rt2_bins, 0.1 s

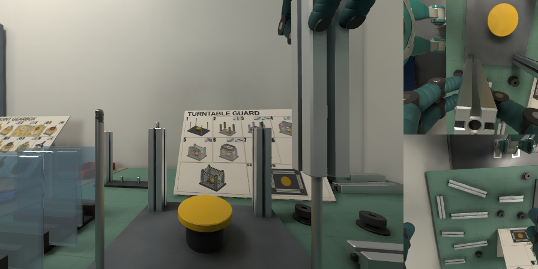R 305 -433 429, 0 0 -100, 0 100 0, 126, tips 0 -75 146, 12 74 147, -12 74 147. L 322 -85 271, -1 0 -100, 100 1 -1, 16, tips 0 17 144, 12 -17 146, -12 -17 145. Base. Head 6 0. Camera 191 9 174, 100 10 0, 10 -100 0

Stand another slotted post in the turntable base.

0 128 128 128 128 128 128 0 128 128 128 128 128 128 128 128 128 128 128 126 128 128 128 252 128 128 128 128 128 128 128 128 128 128 128 128 128 128
